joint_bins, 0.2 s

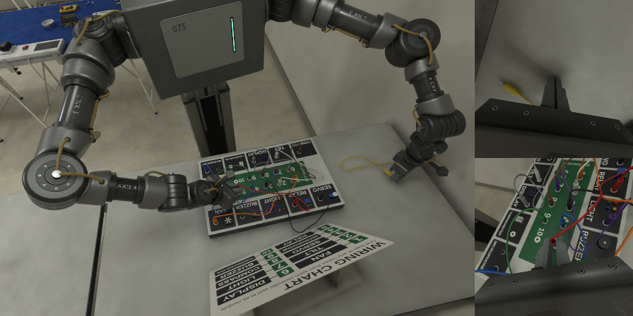R joints 81 26 -124 106 -20 8 -127, 390 -34 79, -24 64 -73, 94 35 0, 11. L joints 77 47 -116 59 -55 9 -61, 539 526 14, 0 0 -100, 21 -98 0, 2. Torso joints 795. Base. Camera 774 -129 831, -55 15 -82, 36 93 -6

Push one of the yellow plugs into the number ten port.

127 127 128 127 128 128 128 0 128 128 128 127 128 128 128 0 128 128 128 128
